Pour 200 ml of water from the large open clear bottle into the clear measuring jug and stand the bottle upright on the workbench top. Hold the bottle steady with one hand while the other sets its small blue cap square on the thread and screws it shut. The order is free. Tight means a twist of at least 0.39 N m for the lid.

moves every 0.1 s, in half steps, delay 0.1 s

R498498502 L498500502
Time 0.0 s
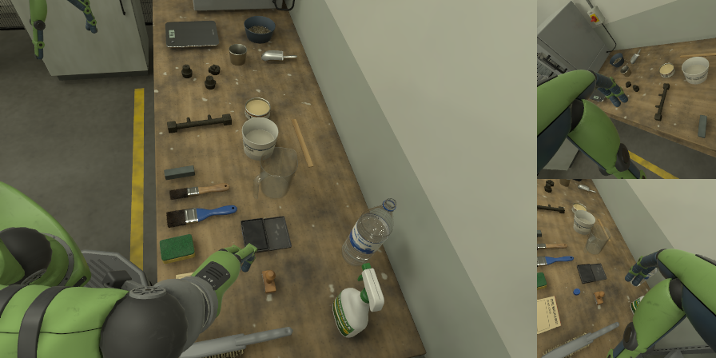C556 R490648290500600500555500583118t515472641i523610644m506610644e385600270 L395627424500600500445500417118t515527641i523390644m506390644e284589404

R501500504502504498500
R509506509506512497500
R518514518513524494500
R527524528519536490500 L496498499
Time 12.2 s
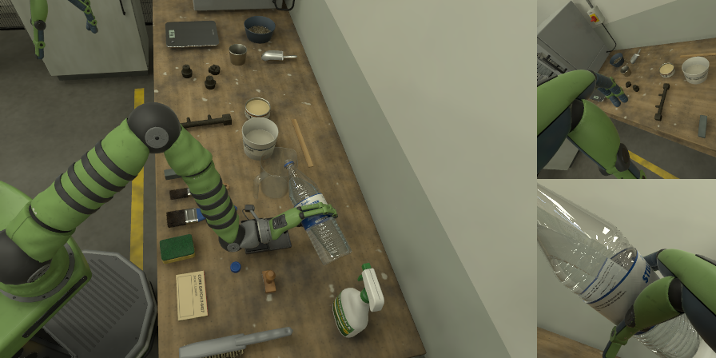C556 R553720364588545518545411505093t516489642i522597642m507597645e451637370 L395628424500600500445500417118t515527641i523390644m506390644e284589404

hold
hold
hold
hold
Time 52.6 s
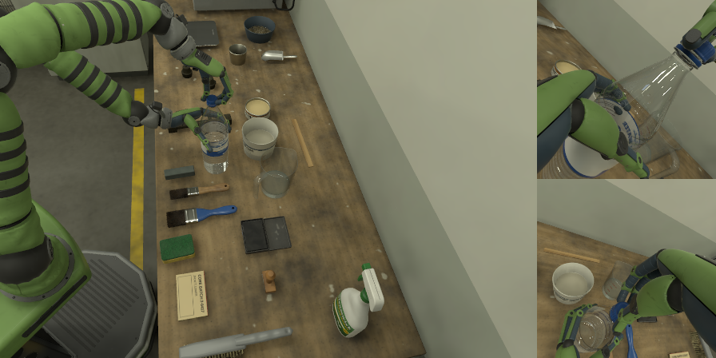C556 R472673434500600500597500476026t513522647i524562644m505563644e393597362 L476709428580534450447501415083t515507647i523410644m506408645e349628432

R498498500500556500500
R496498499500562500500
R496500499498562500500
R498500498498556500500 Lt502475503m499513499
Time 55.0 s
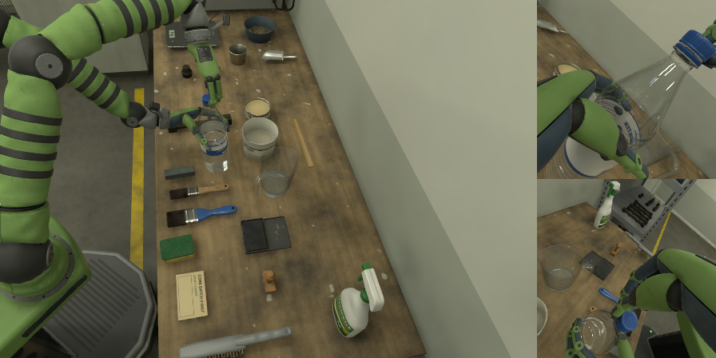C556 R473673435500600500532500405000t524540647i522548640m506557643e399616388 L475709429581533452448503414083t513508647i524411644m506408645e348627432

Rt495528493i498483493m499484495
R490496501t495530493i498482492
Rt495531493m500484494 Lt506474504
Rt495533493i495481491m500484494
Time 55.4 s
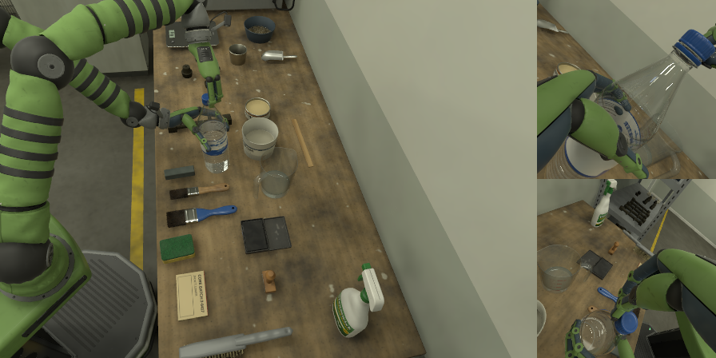C556 R473673435500600499530500405000t523538646i523548642m506554644e399617388 L475709429581532452448502414083t513507647i524411644m506408645e348627432

R498498498500500500500 L507500493
Lt506475503
hold
hold
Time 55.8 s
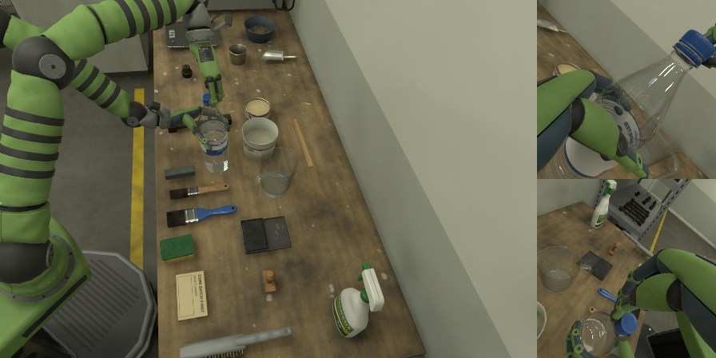C556 R474673434500600499530499405000t523536647i524546642m507553644e400617389 L475709429581533452448502415082t514506647i524411644m506408645e348628432

hold
Rt498533493i495483491
Rt497516497i497492496m499493497
Rt499500500i499500500m500500501
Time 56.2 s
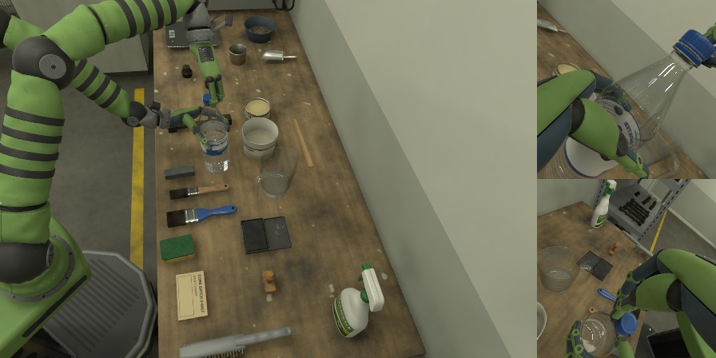C556 R474673434500600499530499405000t524536647i526546642m507552644e400617389 L475709429581533451448502415082t514506647i523411644m506408645e348628432

Rt499499500i498501500m500501500
Rt499499501i500502500m500502500
Rt498498500i500502499m500502499
Rt498495500i500502499m500503499
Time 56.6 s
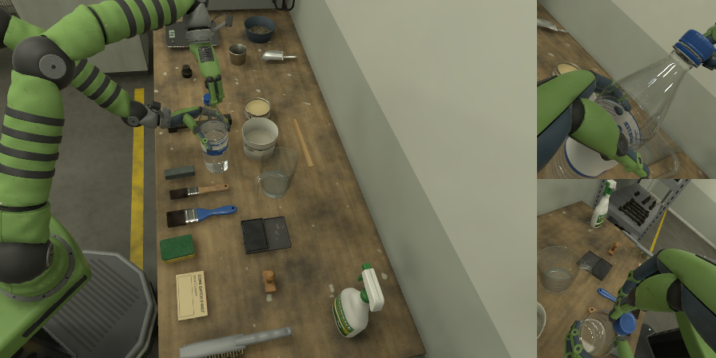C556 R474673434500600499530499404001t526536647i524550643m507555644e400617389 L475709429581533451448502415082t515506647i523411644m506408645e348628432

Rt493485500i500509500m500509499
Rt490475500i501514501m500513500
Rt487466498i500519501m499516500
Rt485464495i499516501
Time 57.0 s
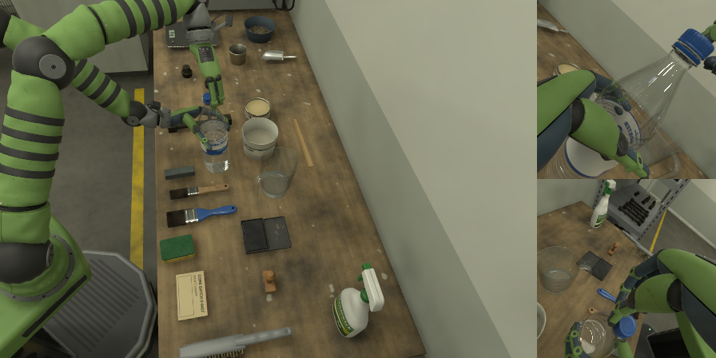C556 R474673434500600499529499404032t522519648i525564643m507569644e400617389 L475709430581533451448502415082t515506647i523411644m506408645e348628433

Rt486471493
Rt497495498i499504500
Rt503507501
Rt505510502
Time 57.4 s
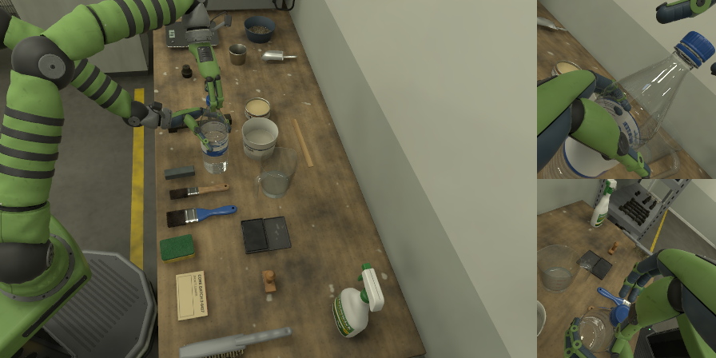C556 R473673434500600499530499405058t512501645i524574644m506574644e399617389 L476709429580534451447501415082t516506648i523410644m505408645e349628432

Rt503506501
hold
R494498499502492500500
R490498501502478500500
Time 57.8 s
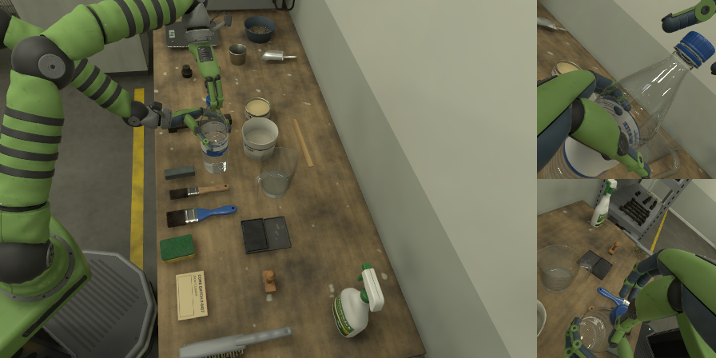C556 R473673434500600499530500405052t514507646i524574644m506574644e399617389 L476709429580534451447501415082t516506648i523410644m505408645e349628432

R488496500502456500500 Lt502475503
R490498499500432498500t500501500
R495498495500418498500
R495498495500410498500
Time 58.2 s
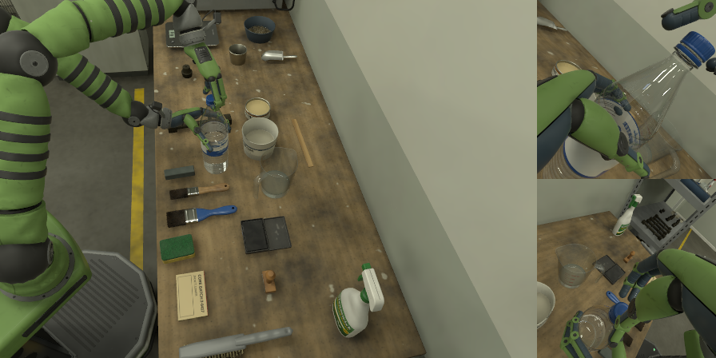C556 R472673435500600500562500422051t515508646i524574644m506574644e393608380 L476709429580534451447501415081t515505648i523411644m505408645e349628432

R497498496500420500500
R496498498500436500500
R496500499502460498500
R496498499502480498500
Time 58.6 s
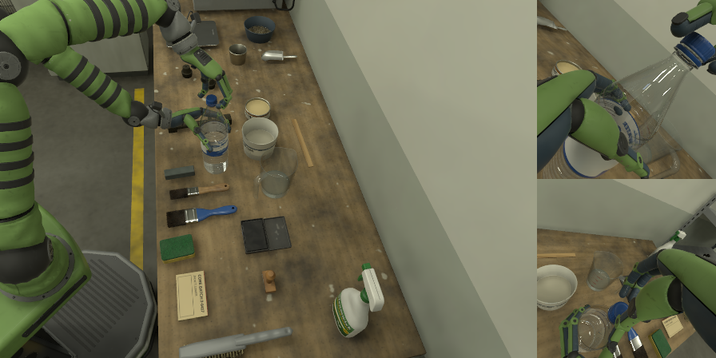C556 R472673434499600500589500454051t515508646i524574644m506574644e391600369 L476709429580534451447501415081t515506648i523411644m505408645e349628432

hold
hold
hold
hold
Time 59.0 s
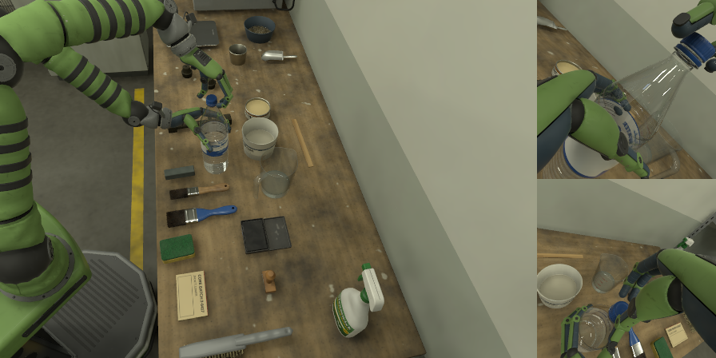C556 R472673434500600500590500457051t515508646i524574644m506574644e391600367 L476709429580534451447501415081t515506648i523411644m505408645e349628432

Lt502475503m500513498
R499498496
hold
hold
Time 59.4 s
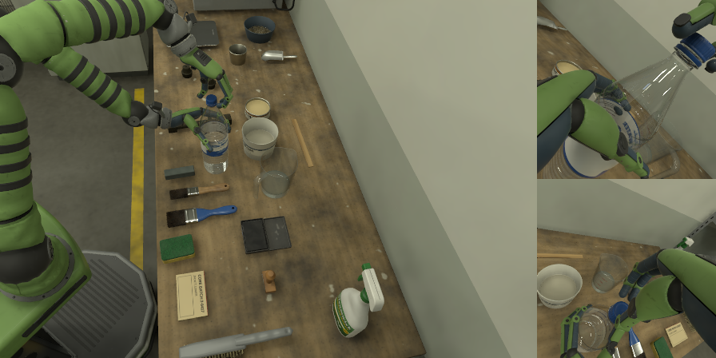C556 R472673434500600500590500457051t515508646i524574644m506574644e391600367 L476709429580534451447501415081t515505648i523411644m506408645e349628432

hold
Rt500503500i500497500m500497500
Rt500505500i500495500m500495500
Rt500505500
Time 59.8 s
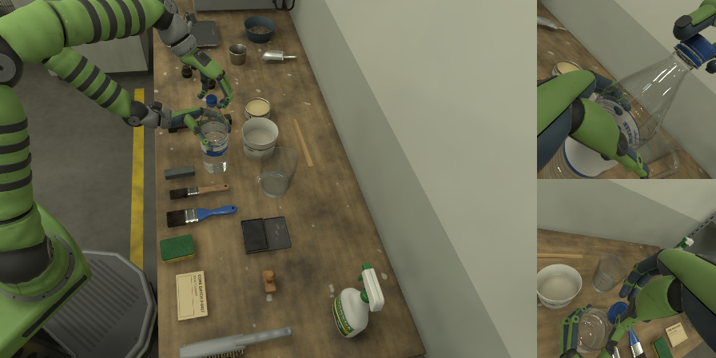C556 R472673434500600500590500457048t515510646i523572644m506573643e391600367 L476709429580534451447501415081t515506648i523411644m506408645e349628432

Rt500505500i500495500m500495500
Rt500505500i500495500m500495500
Rt500501500i500495500m500495500
Rt500499500i500495500m500495500
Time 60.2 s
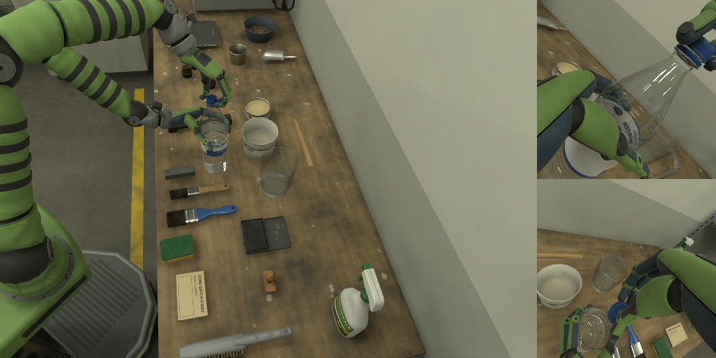C556 R472673434500600501590500457034t515517646i524565644m506565644e391600367 L476709429580534451447501415081t515506648i523411644m506408645e349628432

Ri499500500m500495500
Rm500495500
Ri500501500m500495500
Rt500501500i500499500m501500500
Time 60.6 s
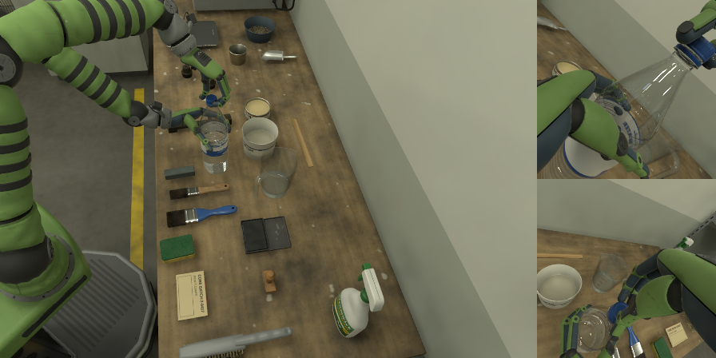C556 R472673434500600500590500457033t515515646i523565644m506560644e391600367 L476709429580534451447501415081t515506648i523411644m506408645e348628432

Rt501512501i499492498m500498498
Rt501520501i499488496m500496497
Rt501523501i499487496m500493497
Rt501524500i498486495m500492497
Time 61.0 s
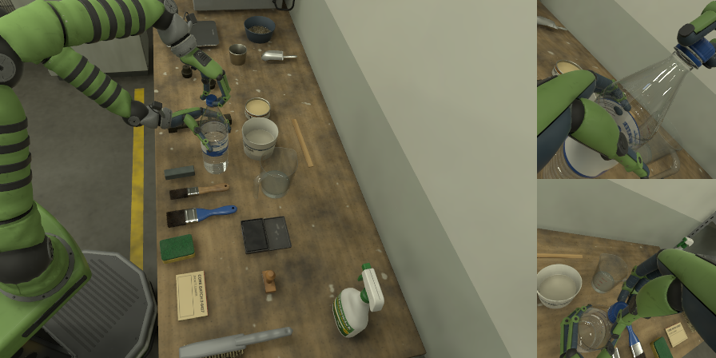C556 R472673434500600501590500457028t514518647i523563643m506560643e391600367 L476709429580534451447501415081t515506648i523411644m506408645e349628432

Rt502523500
Rt502526499i497483494m499491496
Rt502522500i498485495m500492497
hold
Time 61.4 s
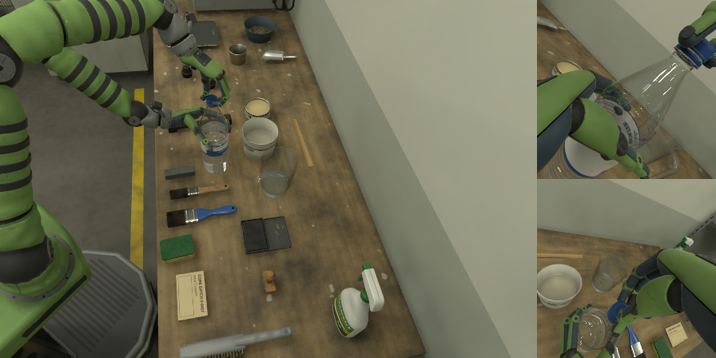C556 R472673434500600501590500457027t514520647i523563644m506561643e391600367 L476709429580534451447501415082t515506648i523411644m506408645e349628432

hold
R498500500500508500500t503528498i498482493m500490496
R496500499500516500500t504532497i498480492m499489495
R496500499500522500500t504534497i497479492m499488495
